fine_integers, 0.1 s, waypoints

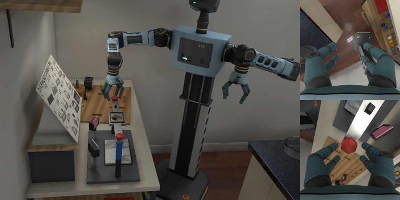R 458 -321 253, 0 0 -100, 92 -40 0, 53, tips 19 -35 131, 19 35 131, -19 34 131, -19 -34 131. L 361 300 400, 0 0 -100, 0 -100 0, 60, tips 19 38 131, 19 -38 131, -19 -37 131, -19 38 131. Base. Camera 1647 449 978, -81 -37 -46, -45 89 9
45763,-32062,25278,-26287,-17159,1,5316,1858,-3467,13074,1857,3469,13079,-1857,3357,13104,-1857,-3365,13111,36118,30019,39982,31397,-7,-7,6018,1856,3840,13077,1857,-3798,13103,-1857,-3739,13123,-1857,3764,13102,0,0,0

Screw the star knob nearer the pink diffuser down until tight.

46634,-32348,25304,-21374,-23078,-23,5306,1858,-3447,13072,1857,3463,13087,-1857,3380,13107,-1857,-3388,13115,36097,29997,39995,31401,-8,-5,6028,1856,3871,13082,1857,-3730,13054,-1857,-3775,13124,-1857,3800,13104,-6,-8,1
